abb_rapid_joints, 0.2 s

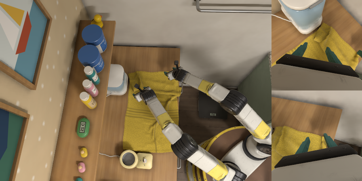R joints -25 49 -23 79 -15 25 38, 830 -77 964, 54 -14 -83, -25 -97 0, 59. L joints 17 45 25 71 -33 39 7, 842 196 1007, 49 -7 -87, -14 -99 0, 77. Camera 387 450 2526, 30 -15 -94, -64 -76 -8
T_ROB_R: MoveAbsJ [-25.4,48.6,-22.7,79.3,-15.4,25.4,38.2], vmax, fine, tool0;
T_ROB_R: g_MoveTo 59.1;
T_ROB_L: MoveAbsJ [17.0,45.5,25.2,71.2,-32.5,39.3,6.7], vmax, fine, tool0;
T_ROB_L: g_MoveTo 77.1;

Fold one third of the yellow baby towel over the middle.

T_ROB_R: MoveAbsJ [-25.8,49.8,-22.8,77.5,-15.2,26.0,38.8], vmax, fine, tool0;
T_ROB_R: g_MoveTo 57.1;
T_ROB_L: MoveAbsJ [20.7,44.1,27.9,73.0,-32.3,44.2,4.5], vmax, fine, tool0;
T_ROB_L: g_MoveTo 82.1;
